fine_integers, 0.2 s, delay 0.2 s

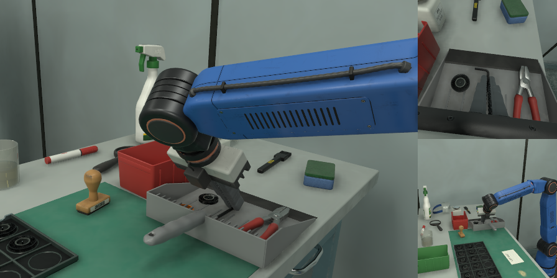R 851 -153 882, 0 -64 -77, -100 1 0, 5. Camera 479 446 1228, 56 -77 -30, -79 -61 6
85145,-15276,88213,18090,-18291,6590,486

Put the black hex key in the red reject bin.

85483,-15315,90087,18109,-18305,6621,11
